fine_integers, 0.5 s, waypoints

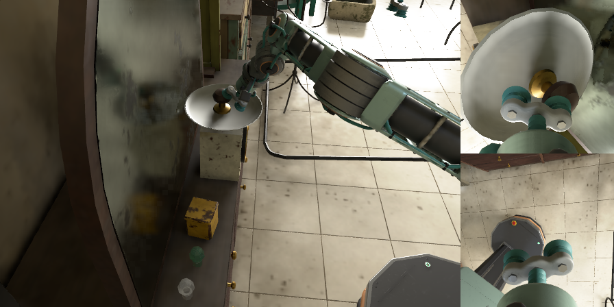R 526 -7 470, -2 16 -99, 80 -59 -11, 40. L 724 355 256, 50 16 -85, 81 27 52, 40. Camera 76 902 858, 56 -46 -69, -63 -77 0
52641,-684,46994,-26686,-13453,-770,4000,72415,35520,25635,16102,22262,6294,4000

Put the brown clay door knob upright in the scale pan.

52639,-662,46995,-26686,-13455,-772,4000,66790,34239,30986,16121,22301,6251,4000
